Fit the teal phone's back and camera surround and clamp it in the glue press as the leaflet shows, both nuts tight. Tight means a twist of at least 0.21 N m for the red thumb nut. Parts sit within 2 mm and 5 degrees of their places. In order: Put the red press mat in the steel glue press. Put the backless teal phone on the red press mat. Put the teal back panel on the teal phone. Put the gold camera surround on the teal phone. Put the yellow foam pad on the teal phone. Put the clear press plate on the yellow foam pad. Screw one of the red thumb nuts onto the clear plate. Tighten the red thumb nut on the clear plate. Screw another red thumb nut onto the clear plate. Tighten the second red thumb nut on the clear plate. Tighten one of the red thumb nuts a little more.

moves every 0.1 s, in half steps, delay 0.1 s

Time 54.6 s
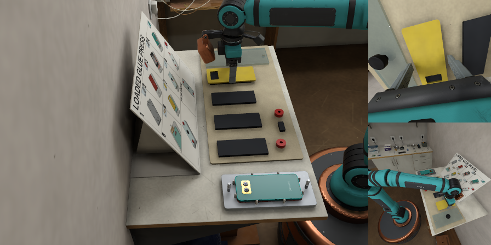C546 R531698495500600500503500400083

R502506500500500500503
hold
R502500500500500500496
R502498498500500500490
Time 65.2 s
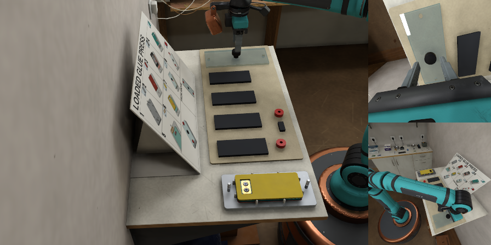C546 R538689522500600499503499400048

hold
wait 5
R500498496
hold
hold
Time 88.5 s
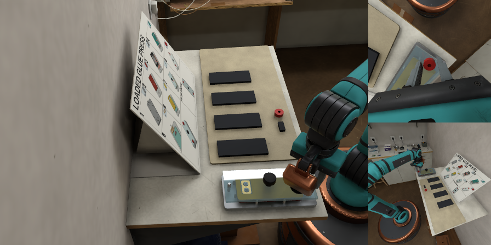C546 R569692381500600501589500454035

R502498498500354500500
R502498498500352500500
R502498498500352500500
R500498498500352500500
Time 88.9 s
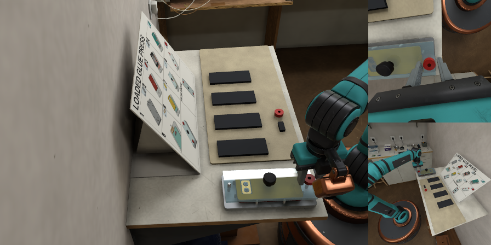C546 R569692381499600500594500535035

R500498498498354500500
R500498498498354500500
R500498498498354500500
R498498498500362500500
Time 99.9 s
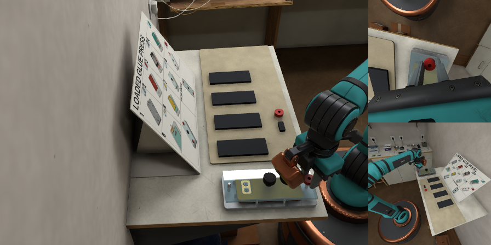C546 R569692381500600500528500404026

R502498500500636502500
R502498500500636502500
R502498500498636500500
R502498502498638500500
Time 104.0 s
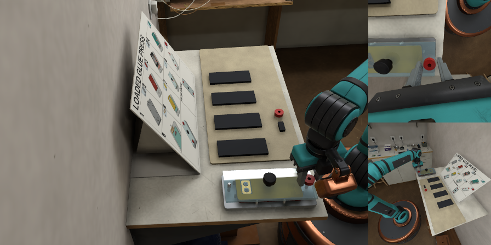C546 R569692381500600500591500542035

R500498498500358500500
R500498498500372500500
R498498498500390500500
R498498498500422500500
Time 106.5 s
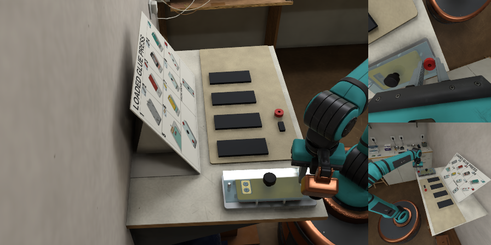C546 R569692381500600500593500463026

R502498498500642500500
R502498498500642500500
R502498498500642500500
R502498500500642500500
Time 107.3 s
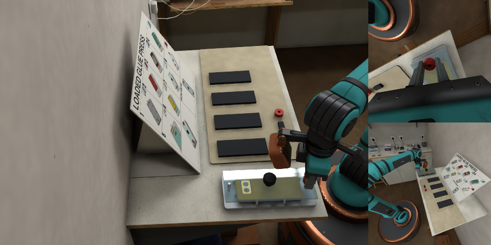C546 R569692381500600500458500409026

R502498502500642500500
R502498502500642500500
R502498502500642500500
R500498502500640500500
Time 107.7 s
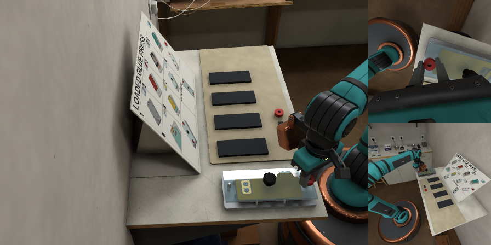C546 R569692381500600500405500468026

R500498502500626500500
R500498502500608500500
R500498502500578500500
R498498502500550500514
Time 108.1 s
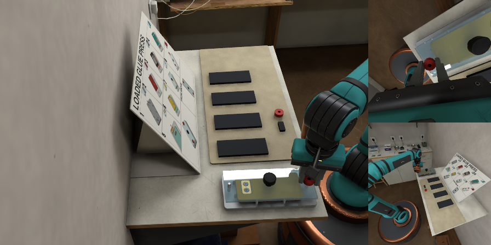C546 R569692381500600500407500536026

R498498502500526500509
hold
hold
hold
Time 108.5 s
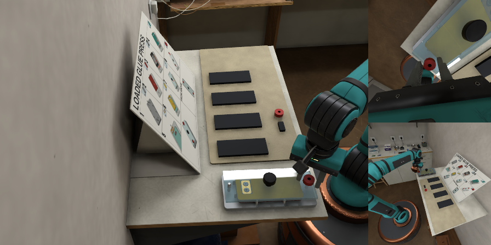C546 R569692381500600500414500551035

hold
R498478502
R496460500500498500500
R484446493500488500500
R467450482500474500503
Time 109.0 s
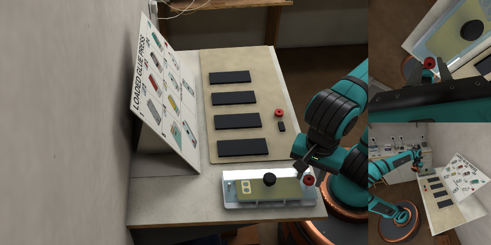C546 R569689381500600500414500551035

R438464465500448500500
R409482453500426500500
R385498450500410500500
R370506459498402500504
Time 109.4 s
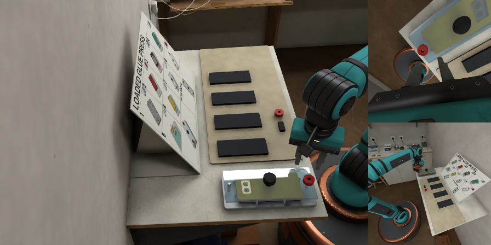C546 R568684392500600500403501523038

R360510475498398500500
R358510496498400502500
R359510516498406502500
R364512535500414502500
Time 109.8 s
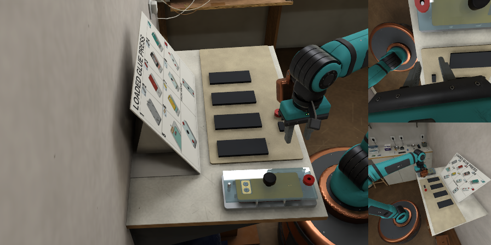C546 R566685415500600499406500467042

R371512553500422502500
R383512566500430504500
R406512569500442504500
R429514564500454504500
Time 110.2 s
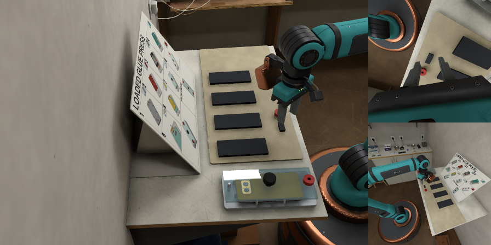C546 R565687437500600499429499430042

R456518546502470502500
R476522529502482502500
R491520515
R496516506
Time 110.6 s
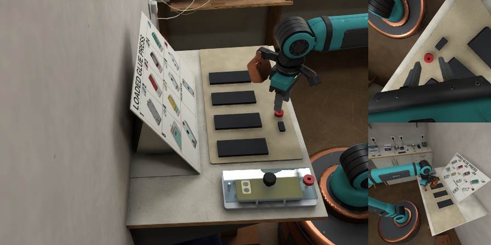C546 R564690448500600499442500419042

hold
hold
R502500500
hold
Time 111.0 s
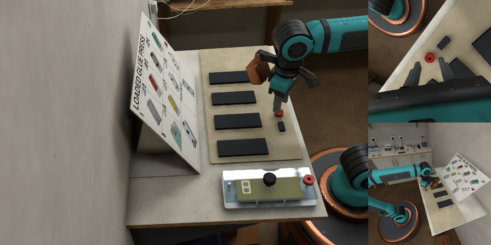C546 R564692448500600500442500418042

hold
R502504500500506500503
R502512500500512500495
R502524500500516500500
R502532500500516500492
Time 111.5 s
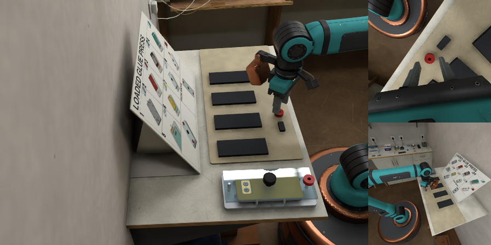C546 R564694448500600500438500421037

R502534500
R502528502
R502520502
R502512502
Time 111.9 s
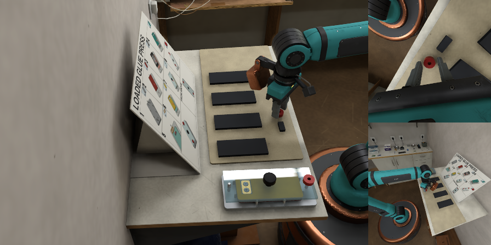C546 R564699448501600500435500424036

R502506500
hold
hold
R502498502500500500484
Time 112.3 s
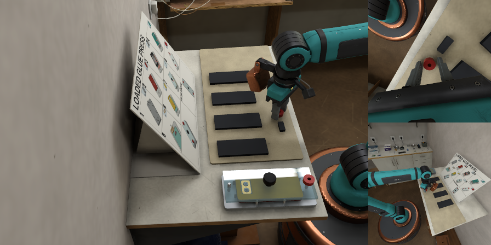C546 R564700448500600500435500424036

hold
hold
R502498500
hold
R502498500500500502490
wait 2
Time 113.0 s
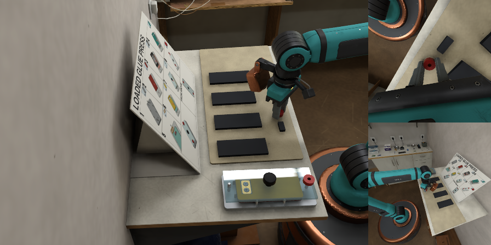C546 R564700448500600500435500424026

hold
R502484502
R502466502
R502448502
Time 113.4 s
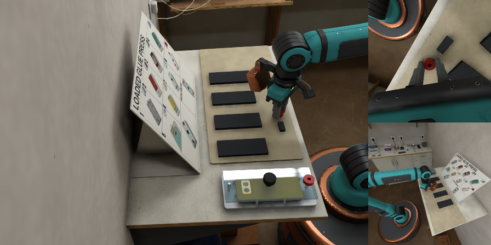C546 R564699448500600500435500424026

R502438500
R502444500
R502456500
R502474502
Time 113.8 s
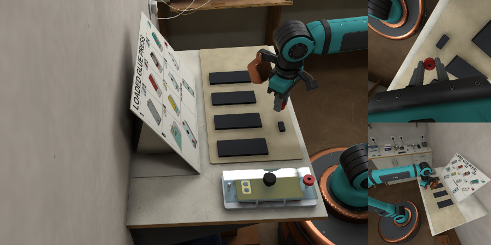C546 R564690448500600500435500424026

hold
hold
R502498500
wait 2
R503498488500480500500
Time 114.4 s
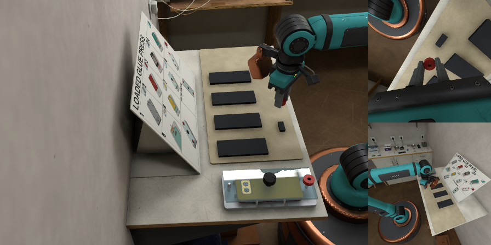C546 R564688448500600500435500424026

R505496474500458500500
R505496452500424500500
R501496436498398500500
R494496426498380500500
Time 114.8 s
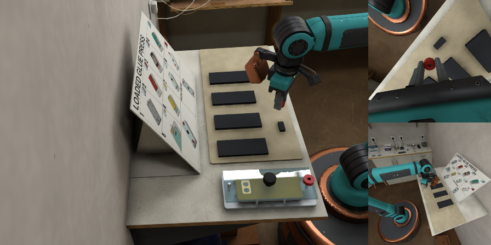C546 R561688444500600501457501410026

R482496423498372500500
R468496426500368500500
R454494432500368500500
R443494443498368500500
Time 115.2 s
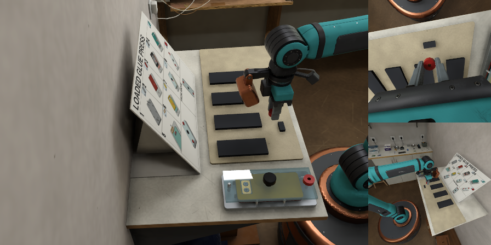C546 R554688433500600501528501404026

R434496455498368500500
R426496468498368500500
R421496482500370500500
R420494498500370500500
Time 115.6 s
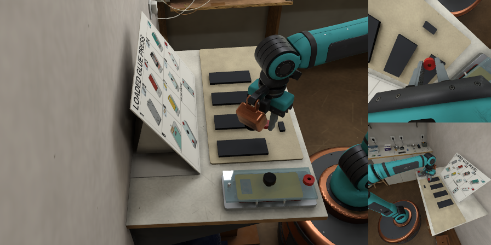C546 R547687422500600500586500449026

R421494512500368500500
R423496528500368500500
R426496544500368500500
R433496560500368502500
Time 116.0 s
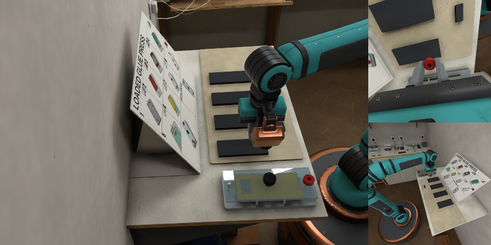C546 R540687411500600501598500521026

R442494575500368502500
R457494588500368500500
R473494598500370500500
R491496601500372500500
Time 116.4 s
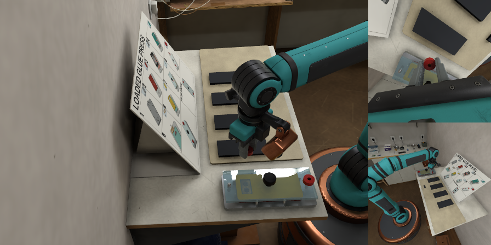C546 R531686397500600500557500582026

R509494596500376500500
R522496581500390500500
R529500561500410500500
R526508537500438500500
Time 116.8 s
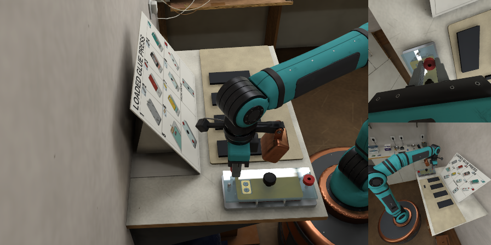C546 R522686384500600500492500600026

R517514521502462498500
R507516510
R500512504
R498506500500498500500
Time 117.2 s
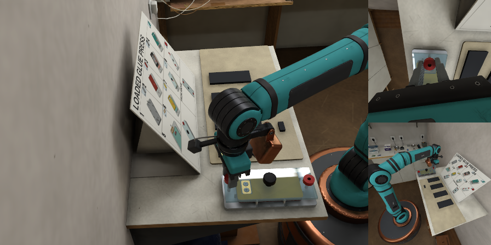C546 R520688380500600500470500595026

hold
hold
hold
hold
